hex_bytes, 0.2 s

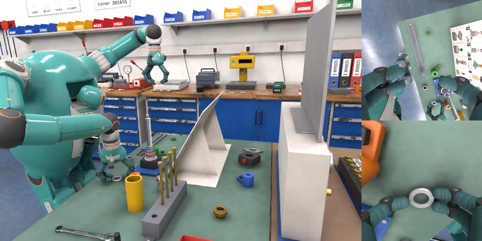R -256 454 862, -3 98 20, -98 0 -19, 31, tips 0 -26 129, 12 23 130, -12 22 131. L -122 150 1234, 0 100 0, 82 0 -58, 48, tips 0 33 129, 12 -32 131, -12 -32 131. Base. Camera 457, -1 26 96, 100 4 0

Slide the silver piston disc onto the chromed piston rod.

800800800800800800DF68008008008008008008007F47F98008008008008008009D4800800800800800800800800800800800800
